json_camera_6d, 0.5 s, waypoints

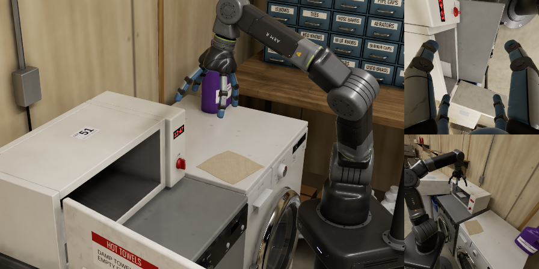R 14 -94 1601, -26 89 38, 39 45 -80, 150, tips 0 -86 147, 86 0 147, 0 86 147, -86 0 147. Camera 1845, 2 -90 -44
{"arm": {"position": [0.014, -0.094, 1.601], "rotation": [0.883, 0.061, 0.466, 0.391, 0.453, -0.801], "gripper": 0.150, "thumb": [0.000, -0.086, 0.147], "index": [0.086, 0.000, 0.147], "middle": [0.000, 0.086, 0.147], "ring": [-0.086, 0.000, 0.147]}}

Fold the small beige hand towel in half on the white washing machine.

{"arm": {"position": [0.058, -0.165, 1.633], "rotation": [0.771, 0.235, 0.592, 0.467, 0.425, -0.776], "gripper": 0.150, "thumb": [0.000, -0.086, 0.147], "index": [0.086, 0.000, 0.147], "middle": [0.000, 0.086, 0.147], "ring": [-0.086, 0.000, 0.147]}}
